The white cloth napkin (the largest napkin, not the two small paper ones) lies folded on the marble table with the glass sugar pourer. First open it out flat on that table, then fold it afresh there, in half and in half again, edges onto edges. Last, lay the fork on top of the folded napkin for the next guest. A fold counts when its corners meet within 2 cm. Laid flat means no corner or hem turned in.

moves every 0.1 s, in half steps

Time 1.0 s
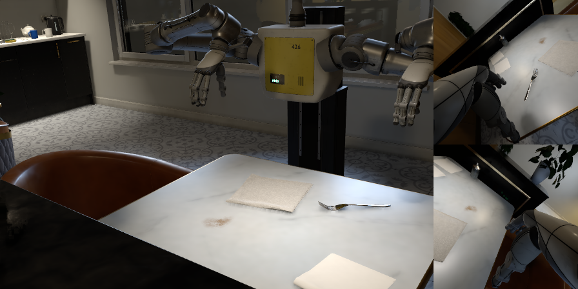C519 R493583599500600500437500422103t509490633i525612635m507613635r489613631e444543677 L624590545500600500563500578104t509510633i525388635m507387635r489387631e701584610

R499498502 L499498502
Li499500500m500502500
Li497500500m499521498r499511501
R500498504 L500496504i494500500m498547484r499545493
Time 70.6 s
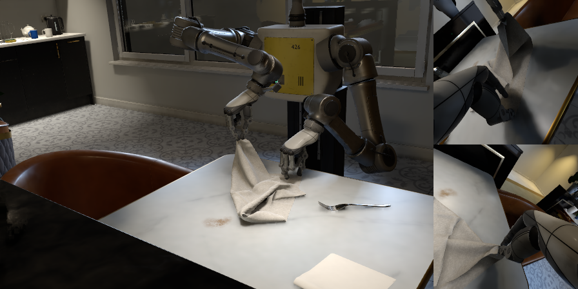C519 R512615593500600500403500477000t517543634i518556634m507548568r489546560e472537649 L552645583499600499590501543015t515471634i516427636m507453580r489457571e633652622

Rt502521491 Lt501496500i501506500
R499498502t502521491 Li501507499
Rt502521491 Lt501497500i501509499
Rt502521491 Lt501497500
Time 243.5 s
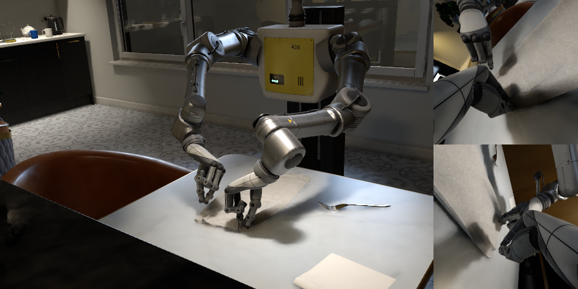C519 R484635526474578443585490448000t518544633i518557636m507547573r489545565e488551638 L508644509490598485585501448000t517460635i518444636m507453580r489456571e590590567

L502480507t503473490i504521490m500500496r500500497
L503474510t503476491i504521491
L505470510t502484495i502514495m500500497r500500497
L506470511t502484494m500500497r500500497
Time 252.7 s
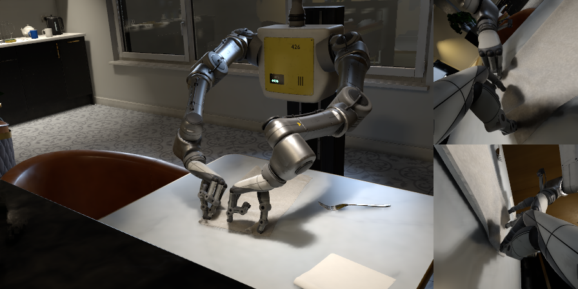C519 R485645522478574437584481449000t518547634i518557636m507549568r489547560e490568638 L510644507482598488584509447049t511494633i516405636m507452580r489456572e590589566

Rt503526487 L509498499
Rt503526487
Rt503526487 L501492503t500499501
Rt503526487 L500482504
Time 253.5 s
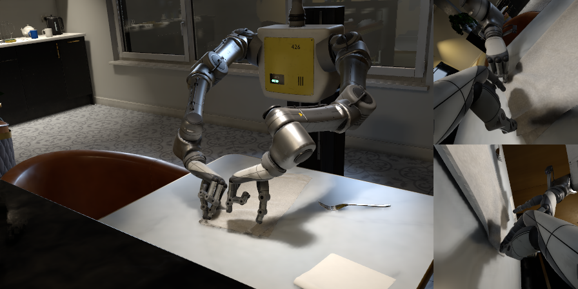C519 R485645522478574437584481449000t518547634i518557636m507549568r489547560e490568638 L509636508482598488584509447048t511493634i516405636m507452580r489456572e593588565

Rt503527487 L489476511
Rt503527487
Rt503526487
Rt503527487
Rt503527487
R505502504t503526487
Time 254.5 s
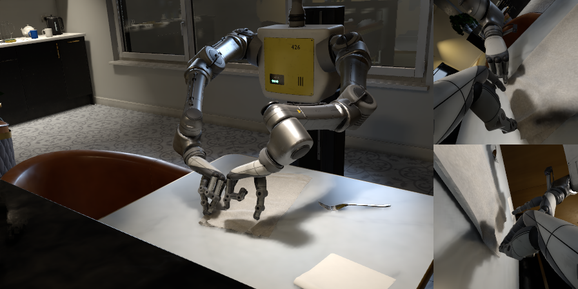C519 R486641523478575437584482449000t518547634i518557636m507549568r489547560e488563638 L508635508482598489584510447047t512493634i516405636m507452580r489456572e593587565

R496454550505504504500t503526487
R494456566509504505500t503526487 L499496502502496501500
R493462574510504506500t505524489i506473487m500500499r500500499 L499498497504492501500
R492466576512506507500t503515493i503481492m500501497r500501498 L495498490506482502500
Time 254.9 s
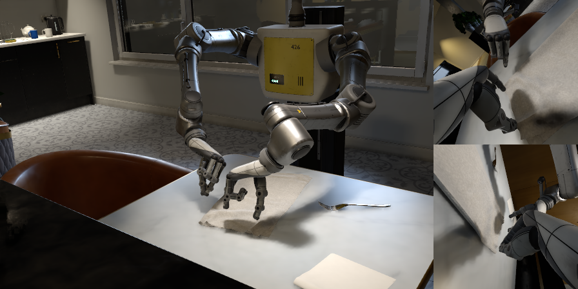C519 R484632536472576442583488445000t518547634i518557636m507549567r489547560e478543644 L508635508482598490586511451047t512493634i516405636m507452580r489456572e592587565

R491468574512506507500t501506497i502491497r500501498 L492500486506474500500
R492472559509504505500t500500499i499497499m500500499 L493500485508468501500
R494480543507502505500t500500499m500499504r500499502 L493502485508468501500
R497492525m500498506r500498504 L493506485507472503500
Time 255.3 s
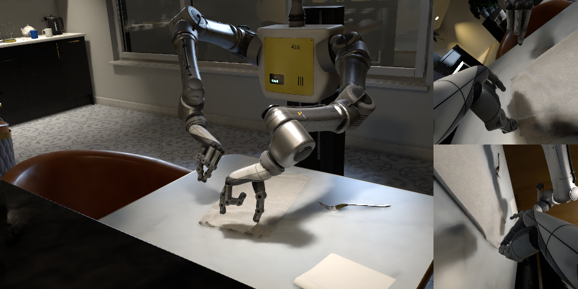C519 R483627546468578446582494443000t518544633i518557636m507549568r489547560e474530650 L506635504484598493595514471047t512493634i516405636m507452580r489456572e592588565

Rm500499506r500498505 L492510486506476502500
L493514491504484501500
R500498504m500500502r500499502 L495518496
L496514499
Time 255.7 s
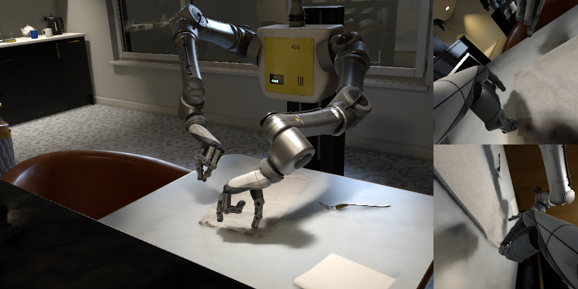C519 R483628547468579447582495443000t518544633i518557636m507548572r489545564e475529650 L505639501483598494597515481047t512493634i516405636m507452580r489456572e590589566

Rm500500501r500500501 L499510502
Rr500500501
L502500505
hold
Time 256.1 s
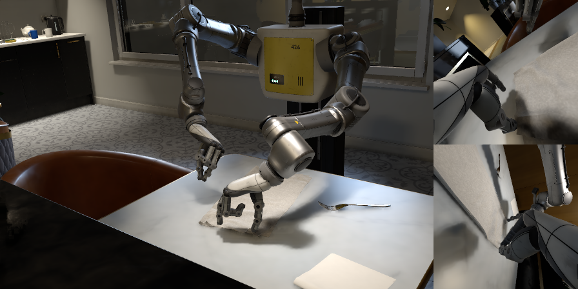C519 R483627547468579447582495443000t518544633i518557636m507548573r489545565e475529650 L505640501483598494597515480047t512493634i516405636m507452580r489456572e588589567

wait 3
R499498502
L502494507
R499500502
R499498502 L502496507
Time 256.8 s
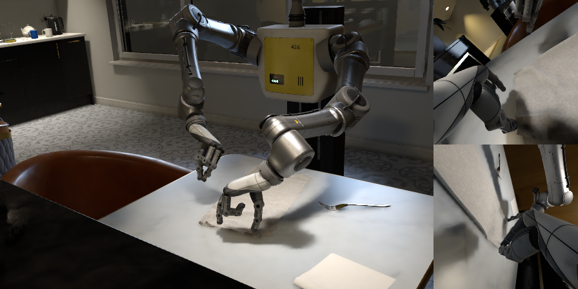C519 R483628547468579447582495443000t518544633i518557636m507548573r489545565e475529650 L505640501483598493597515480047t512493634i516405636m507452580r489456572e589589566

R499498502
hold
L502498505t499504500i500496500
L502502505
L502508505
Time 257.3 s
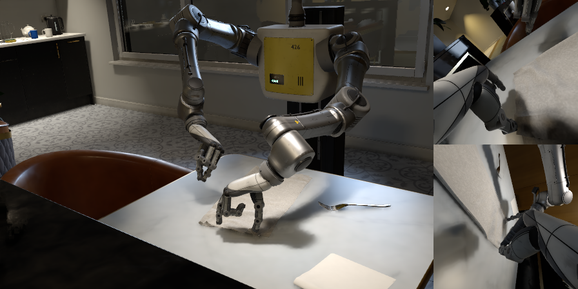C519 R483628547468579447582495443000t518544633i518557636m507548573r489545565e475529650 L505641501483598494597515480052t511495634i516402636m507452580r489456572e589589567

L500514506
L500514506
L500508504
L502504505
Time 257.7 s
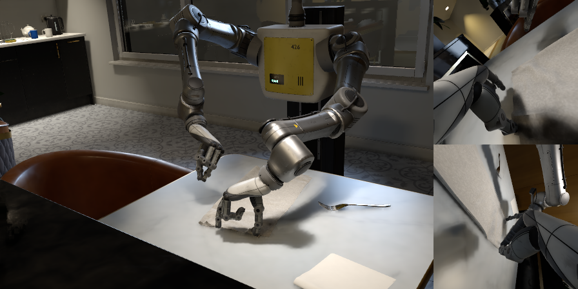C519 R483627547468578447582495443000t518544633i518557636m507548573r489545565e475529650 L505643501483598493597515480053t511497634i516401636m507452580r489456572e587589567

hold
hold
L505504504
hold
L509504504
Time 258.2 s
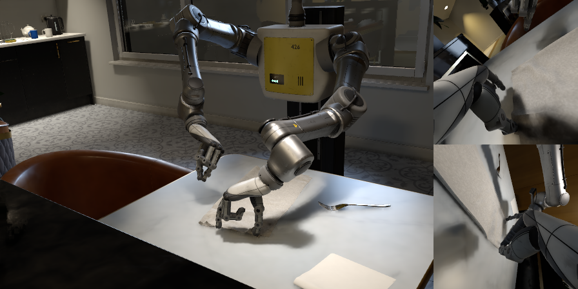C519 R483628547468578447582495443000t518544633i518557636m507548573r489545565e475529649 L505643501484598493597515480052t511496634i516401636m507452580r489456572e587589567

L512504502
L515504501t500502499
L515504499t499504499
L515504499t499507499
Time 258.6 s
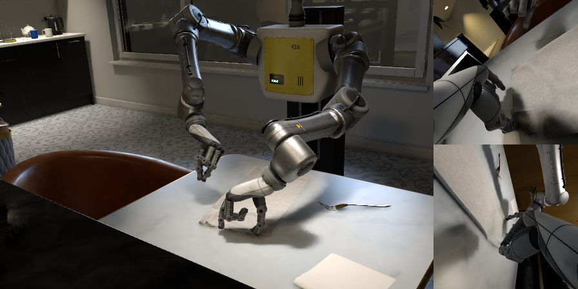C519 R483628547468579447582495443000t518544633i518557636m507548573r489545565e475529650 L507643500483598493597515480049t512492634i516401636m507452580r489456572e588590567

L515502501
L512502502t499508500
L510502502t499508500
hold
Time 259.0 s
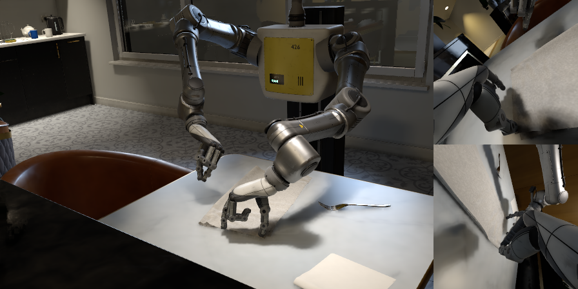C519 R483628547468579447582495443000t518544633i518557636m507548573r489545565e475529649 L508643499483598493597515480053t511497634i516401636m507452580r489456572e589590567

L505504504500500500500t499506499
L504504506
hold
hold
L504498506
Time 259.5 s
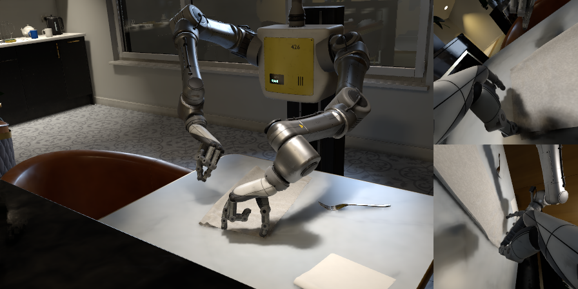C519 R483628547468579447582495443000t518544633i518557636m507548573r489545565e475529650 L508643499484598493597515480055t511498633i516401636m507452580r489456572e589590567

L504494506
L504484506
L503474508t500498501e506488496
Ri501496499 L503464514t500496501e516490491
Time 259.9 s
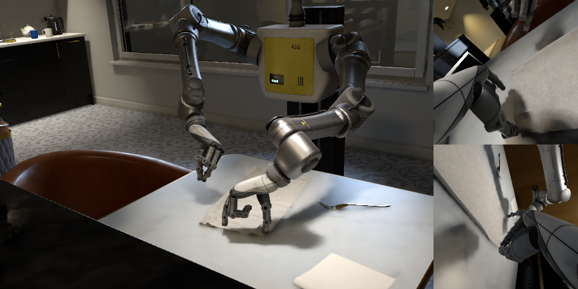C519 R483628546468579447582495443000t518544633i518557636m507548573r489545565e475529650 L509640500484598493597515480057t510501633i516401636m507452580r489456572e592590566

L506460517t501496501
L505468519
L503476514
L501488509t500499500
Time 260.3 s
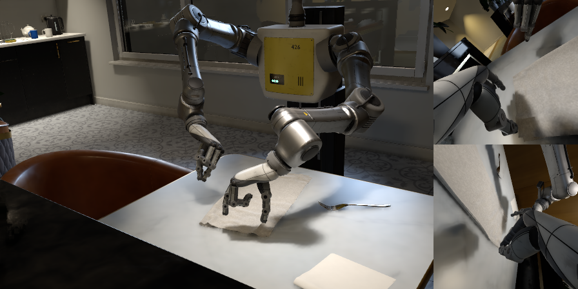C519 R483628547468579447582495443000t518544633i519557636m507548573r489545565e475529650 L510635502483598493597515480054t511498634i516401636m507452580r489456572e598590564

Ri500497499
L500496504
hold
R502498505 L502496507t500499500
R509498514t499496500i499504500m500499502r500500502 L510494519500502500500t501496500i500503500
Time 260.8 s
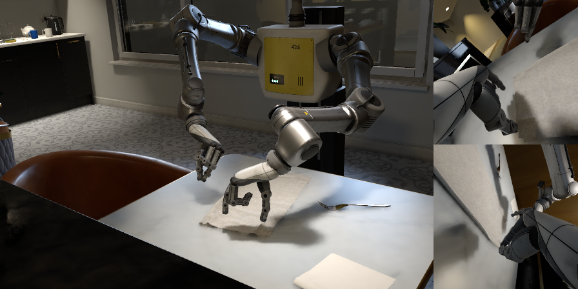C519 R483628547468579447582495443000t518544633i518557636m507548573r489545565e475529650 L510634503483598493597515480053t511497634i516401636m507452580r489456572e599590564

R520496527t497483501i498518502m500499505r500499504 L523490535502506501500t501493500i500507500
R536496546502500501500t496475500i498528501m500500506r500499505 L539482560501510503500t501491500i500509500
R547496561503498499500i499521499m500500502r500499504 L555478581503512503500t502490500i500510500
R553496568503498499500m500500502 L563476593506514502500t502490500i500510500
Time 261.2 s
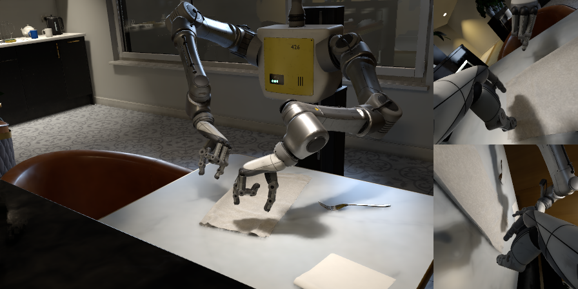C519 R489627555468579448582495443026t514522634i516581637m507547579r489543570e470526654 L517632513482598495595516475039t512487634i516411636m507452580r489456572e614595565

R555496570 L562476596506514502500t500498500i500502500m500500499r500500499
R555498568503498499500t500500501 L560482596506514502500t500491499i501509499m500500497r500500497e587512514
R555500568504498500500i500499500 L562490596506514500500t500502500i500503500m500501500r500501500e583508517
R555498568 L562498596507514498500t500499500r500500501e578508519
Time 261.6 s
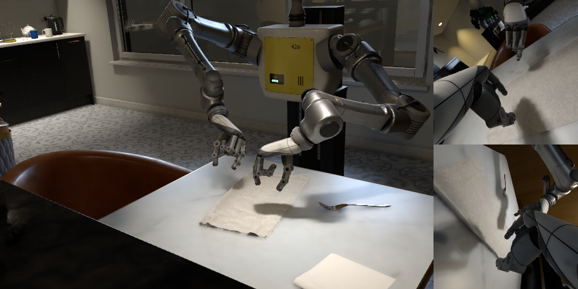C519 R501627568468580448583496444030t513519634i516583636m507547580r489543571e463526660 L529628533480598498592518467027t514479634i517420635m507453579r489457570e635599568

R556498571502498501500 L561504598505514498500
R555498570502496501500 L560506596505512498500
R555500568t500501500i500499500 L560506596506512496500t500499500m500499500
R552502565503498499500 L561510598506512496500
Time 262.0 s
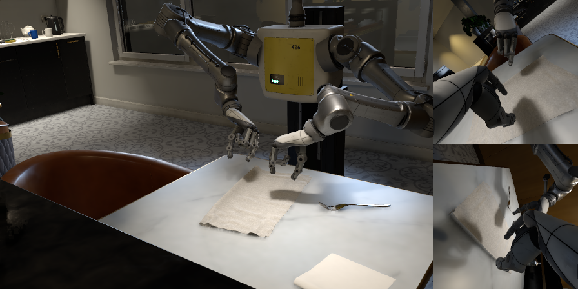C519 R513627582469580449584497445029t513519634i516582636m507547580r489543571e458528664 L542629553482598502590517459028t513481634i516419636m507453580r489456571e651600573

R550508560503498499500 L559510598505512498500
R544514553502498501500 L552514588505510498500
R539518545502498501500 L542518574
R534520541502498501500 L534524562
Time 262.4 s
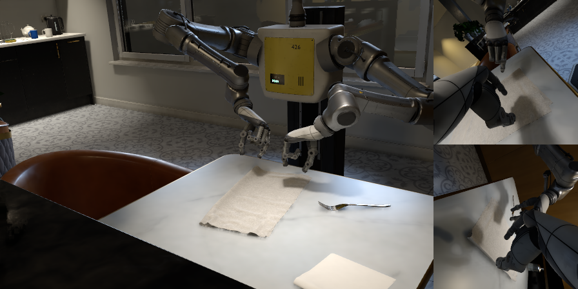C519 R522629593469581450584498446028t514520634i516582636m507547580r489543571e457533664 L553632570484599505587517454028t513480634i516419636m507453580r489456571e664599580

R531520536 L529526554503502499500
R523516528 L521520540
R516510521 L515512529
R508504512 L507504515
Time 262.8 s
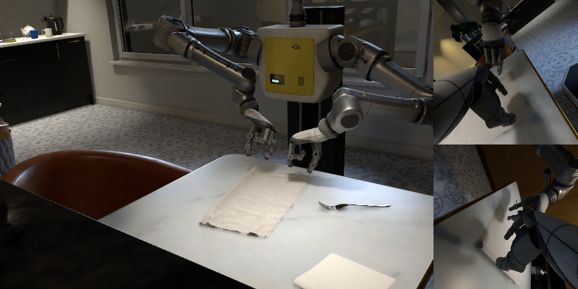C519 R527633599469581450584499446028t514520634i516582636m507547580r489543571e457538662 L558637579484599506587517454028t513480634i516419636m507453580r489456571e670600584

L502500507
R501500503
hold
hold
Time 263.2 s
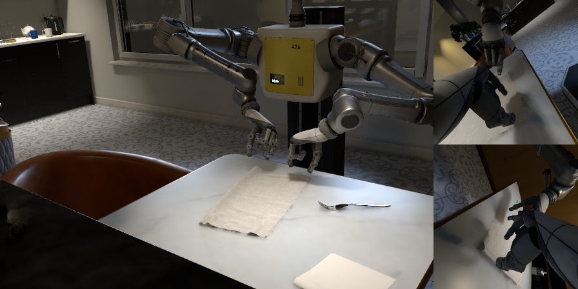C519 R528633599470581450584499447028t514520634i516582636m507547580r489543571e457539662 L558637579484599506587517454028t513480634i516419636m507453580r489456571e670600584

hold
L499500502
L498500499
hold
hold
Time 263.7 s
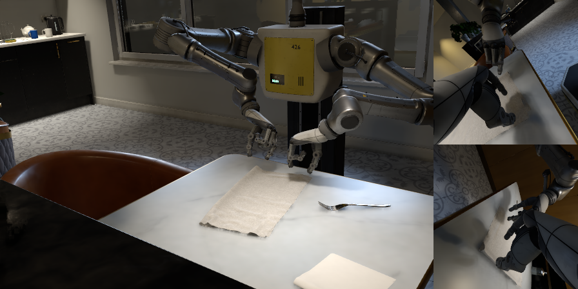C519 R528633599470581450584499446028t514520634i516582636m507547580r489543571e457539662 L558638579484599507587517454028t513480634i516419636m507453580r489456571e670600584

hold
L502502507t500502500i500498500
L503510514
L505518521
L506522524
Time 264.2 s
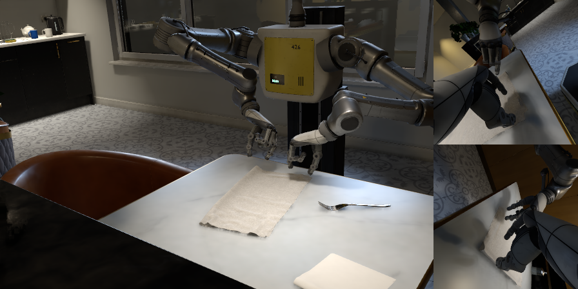C519 R528633599470581450584499447028t514520634i516582636m507547580r489543571e457539662 L559640581484599507587517454031t513482634i516417636m507453580r489456571e671601585

L504522517
L501518509
L499512504
L499506502
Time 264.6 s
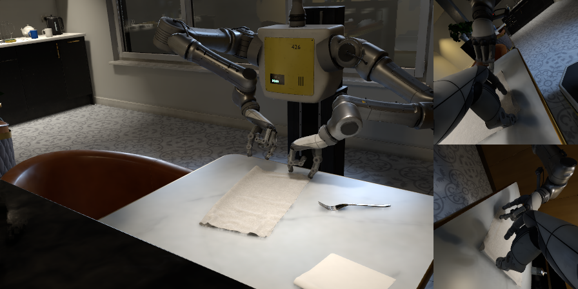C519 R528633599470581450584499446028t514520634i516582636m507547580r489543571e457539662 L559643583484599506587517454031t513482634i516417636m507453580r489456571e672603587

L499506502
hold
hold
L500504504
L502504507
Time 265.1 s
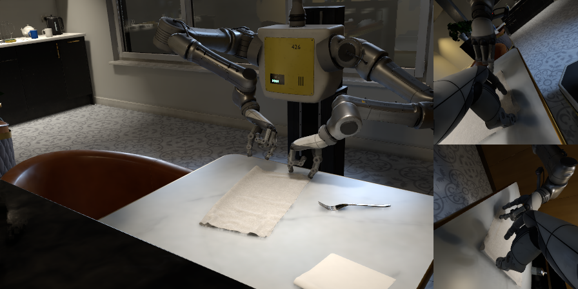C519 R528633599470581450584499446028t514520634i516582636m507547580r489543571e457539662 L559644583485599506587516454031t513482634i516417636m507453580r489456571e672603587

L503504510
L506504513t500501501
L507506515
L507506515
